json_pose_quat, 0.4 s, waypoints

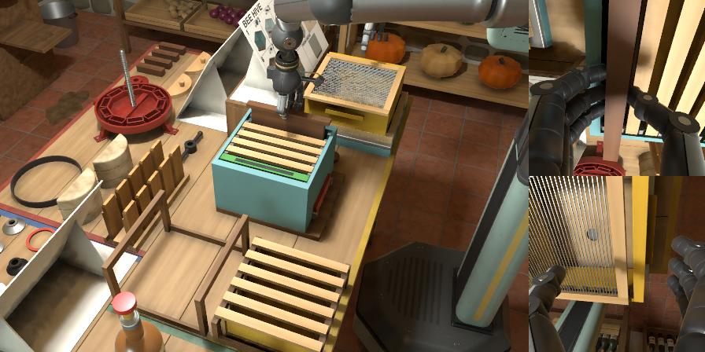R 396 -345 244, 2 18 -98, -9 -98 -18, 110, tips 0 -65 145, 23 63 147, 0 63 147, -23 63 147. L 556 75 234, -1 -6 -100, 9 99 -6, 16, tips 0 17 144, 23 -17 146, 0 -17 146, -23 -17 146. Base. Camera 285 1189 1084, 21 -69 -69, -96 -28 -1
{"right": {"position": [0.396, -0.345, 0.244], "rotation": [0.091, -0.995, 0.046, -0.005], "gripper": 0.110, "thumb": [0.000, -0.065, 0.145], "index": [0.023, 0.063, 0.147], "middle": [0.000, 0.063, 0.147], "ring": [-0.023, 0.063, 0.147]}, "left": {"position": [0.556, 0.075, 0.234], "rotation": [0.003, -0.044, -0.999, 0.030], "gripper": 0.016, "thumb": [0.000, 0.017, 0.144], "index": [0.023, -0.017, 0.146], "middle": [0.000, -0.017, 0.146], "ring": [-0.023, -0.017, 0.146]}, "base": [0.000, 0.000, 0.000]}

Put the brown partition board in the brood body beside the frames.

{"left": {"position": [0.555, 0.074, 0.201], "rotation": [0.001, -0.044, -0.999, 0.031], "gripper": 0.003, "thumb": [0.000, 0.015, 0.143], "index": [0.023, -0.016, 0.146], "middle": [0.000, -0.016, 0.146], "ring": [-0.023, -0.016, 0.146]}}
